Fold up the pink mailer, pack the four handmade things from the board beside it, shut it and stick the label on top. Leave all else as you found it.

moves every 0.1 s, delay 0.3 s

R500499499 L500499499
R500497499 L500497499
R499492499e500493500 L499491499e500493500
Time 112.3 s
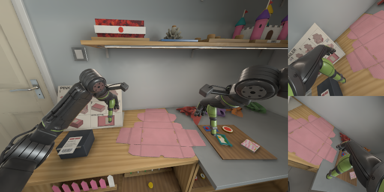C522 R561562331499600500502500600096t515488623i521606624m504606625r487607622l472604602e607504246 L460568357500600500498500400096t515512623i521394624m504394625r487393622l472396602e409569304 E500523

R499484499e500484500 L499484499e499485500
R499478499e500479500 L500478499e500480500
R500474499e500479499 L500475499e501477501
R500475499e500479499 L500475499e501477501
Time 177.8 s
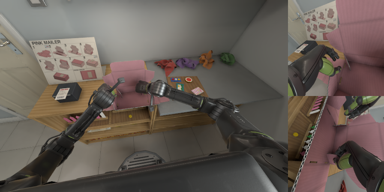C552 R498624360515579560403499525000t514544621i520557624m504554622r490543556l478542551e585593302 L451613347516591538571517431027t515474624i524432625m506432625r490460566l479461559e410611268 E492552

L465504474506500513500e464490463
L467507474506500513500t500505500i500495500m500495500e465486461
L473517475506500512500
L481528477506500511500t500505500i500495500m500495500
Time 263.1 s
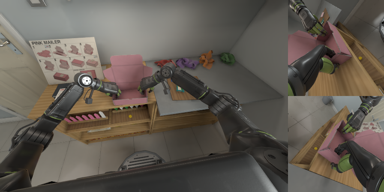C552 R503622356499597525400501491030t515524624i524570625m506570625r490540565l478540558e586589305 L450626350493596526401496486004t514461623i523443625m506442624r490457556l478458551e396596274 E492552

R500475496496514504500t500497500i500503500m500502500
R499478497496516504500
R498479497496517504500t500497500i500502500m500503500e504493502
R498479496496516505500 Lt503473486i499512495m499509496
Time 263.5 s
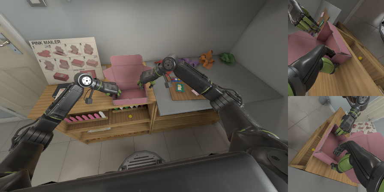C552 R503609355499597523400499498033t515523624i524571625m506571625r490540566l479539559e586584307 L450626350493596526401496486004t514461623i523443625m506442624r490457556l478458551e396596274 E492552

R499479495496516505500t500497500i500503500m500503500
R499479496496517505500i500502500
R499479496495517505500t500497500i500503500m500503500
R499479497495516505500
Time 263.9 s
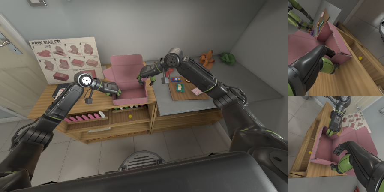C552 R503599354497598518403493523038t515520624i524573625m506574625r490540566l479539559e588581308 L450626350493596526401496486004t514461623i523443625m506442624r490457556l478458551e396596274 E492552

R498478499496516504500t500498500i500502500
R496475502496516504500
R493472507496517505500
R491470512496517505500
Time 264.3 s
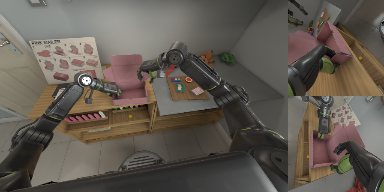C552 R502590352493599512413488548045t515517624i524577625m506577625r490540566l479539559e588579309 L450626350493596527401496486004t514461622i524443625m506442624r490457556l478458551e396596274 E492552

R491469515496516504500
R492469515496516504500
R492469515496517505500
R493470515496517505500
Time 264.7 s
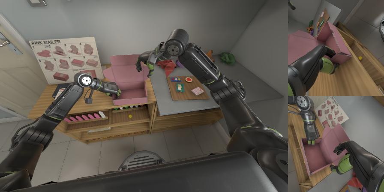C552 R499578355489599508429486569046t515516624i524578625m506577625r490540566l479539559e582575313 L450626350493596527401496486004t514461622i524443625m506442624r490457556l478458551e396596274 E492552

R493470515496516505500
R492470515496516505500
R491478518496517504500
R489494523496517504500
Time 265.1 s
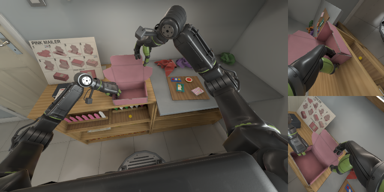C552 R496565362483598505449487585046t515516624i524578625m506577625r490540566l479539559e574567319 L450626350493596527401496486004t514461622i524443625m506442624r490457556l478458551e396596274 E492552

R488507527496517505500
R488514528497516505500
R491513521498512504500
R496507509499506501500 Li497513495
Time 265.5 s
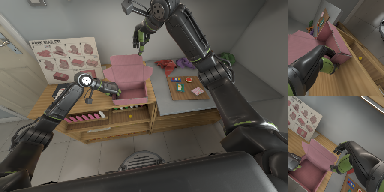C552 R492557370477597503474491596046t515516624i524578625m506577625r490540566l479539559e565559322 L450626350493596527401496486004t514461622i524443625m506442624r490457556l478458551e396596274 E492552

hold
hold
hold
R500500500
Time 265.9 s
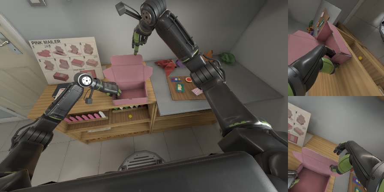C552 R488562379473596503491494599046t515516624i524578625m506577625r490540566l479539559e559560322 L450626350493596527401496486004t514461622i524443625m506442624r490457556l478458551e396596273 E492552

R498505501t500503500i500499500m500499500
R495514502t501508500i500496500m500497500r500501498l500500498
R493522502499500501500t500503500i500498500m500499500r500501500l501500500
R492525502t501509498i499495499m500495499r500500499l500500499
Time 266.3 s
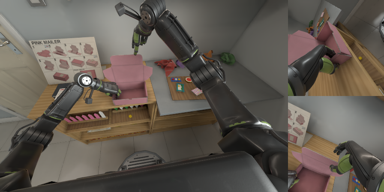C552 R488562379473596504491494599046t515516624i524578625m506577625r490540566l479539559e558560323 L450626350493596526401496486004t514461622i523443625m506442624r490457556l478458551e396596273 E492552

R494518501t500497500i499500500m500500501r500500501l500500501
R498508500i500501501m500500501
hold
Ri501500500
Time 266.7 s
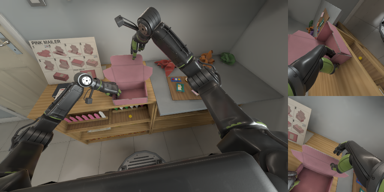C552 R484571380473596503491495599034t516524623i523573625m506574624r490540565l479539559e557565322 L450626350493596526401496486004t514461622i523443625m506442624r490457556l478458551e396596273 E492552

Rt500504500i500493499m500494499
hold
Rt500504500i500495500m500495500
Rt500503500
Ri500499500m500499500
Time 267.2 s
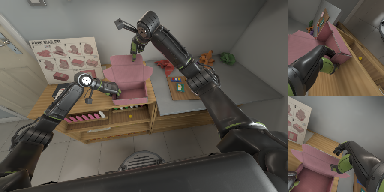C552 R484573381473596503491495599039t515519624i524573625m506573626r490540566l479539559e557566322 L450626350493596526401496486004t514461622i523443625m506442624r490457556l478458551e396596273 E492552

Rt500511498i499495499m500495498r500500498l500500498
Rt500504500i500495500m500495500r500500501l500500501
Rt500502501r500500501l500500501
Rt500500501i501497500m500497501
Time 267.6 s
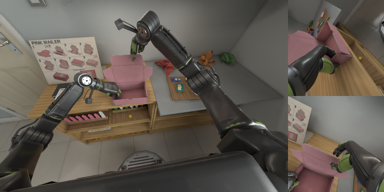C552 R484573381473596503491495599028t515524624i524568625m506568625r490540566l479539559e557566322 L450626350493596526401496486004t514461622i523443625m506442624r490457556l478458551e396596273 E492552

Rt500503500m500497500
Rt500504499i500498499m500498499
Rt501512497i499494499m500494498r500500497l501500498
Rt500503499i499499500m500498499r500500499l501500500
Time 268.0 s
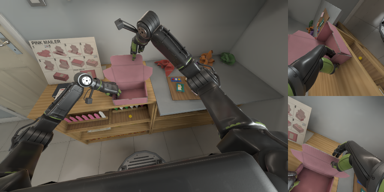C552 R484573381473596503491495599018t515529624i524563625m506563625r490540566l478539560e557566322 L450626350493596526401496486004t514461622i523443625m506442624r490457556l478458551e396596273 E492552

Rt501509497i499497499m500496498r500500498l500500498
Rt501512496i499495498m500494498r500500497l500500497
Rt502517494i499491497m499491497
Rt501514494r500500497l501501498
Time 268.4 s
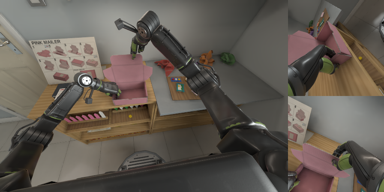C552 R484573381473596503491495599007t516537623i523559624m506558624r490540565l479539559e557566322 L450626350493596526401496486004t514461622i523443625m506442624r490457556l478458551e396596274 E492552

Rt501514494i499492498m499492497r500500497l501501498
R501499498504500500500t501515494m500492496l501501498e507501499
R501499496511500501500i499491497m500491496r500500497l500500498
R502500494517500501500t502516494m500491496l500500498
